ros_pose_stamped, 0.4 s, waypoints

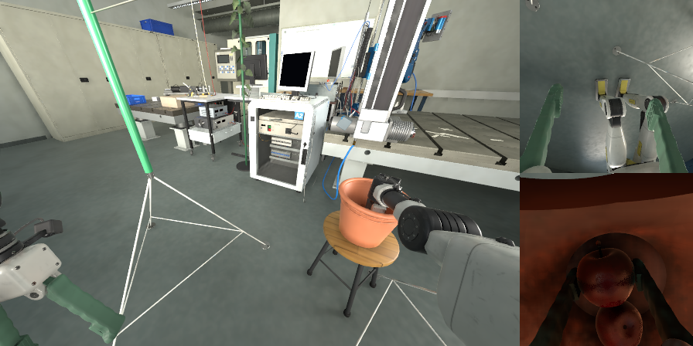R 738 -688 450, 0 -3 -100, -68 73 -2, 74. L 501 228 727, -22 -20 -95, -9 -97 22, 124. Camera 320 -25 1084, 83 -24 -50, -28 -96 0
right_pose: {position: {x: 0.7384, y: -0.6879, z: 0.4496}, orientation: {x: 0.368, y: -0.930, z: 0.016, w: 0.007}}
right_gripper: {position: 0.0739}
left_pose: {position: {x: 0.5005, y: 0.2279, z: 0.7272}, orientation: {x: 0.987, y: -0.055, z: -0.105, w: 0.108}}
left_gripper: {position: 0.1240}

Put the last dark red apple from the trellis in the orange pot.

right_pose: {position: {x: 0.7386, y: -0.6878, z: 0.4487}, orientation: {x: 0.368, y: -0.930, z: 0.016, w: 0.007}}
right_gripper: {position: 0.0926}
left_pose: {position: {x: 0.5006, y: 0.2278, z: 0.7273}, orientation: {x: 0.987, y: -0.055, z: -0.105, w: 0.108}}
